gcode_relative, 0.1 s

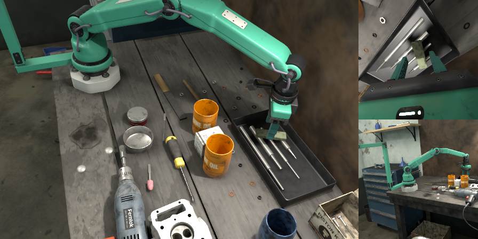R 444 449 61, -2 -2 -100, -88 47 1, 56. Camera 973 -30 771, -65 24 -72, 31 95 3

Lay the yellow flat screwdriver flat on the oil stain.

G91 G1 X-1.2 Y-16.7 Z13.3 A-0.2 B0.0 C-3.9 S56.3
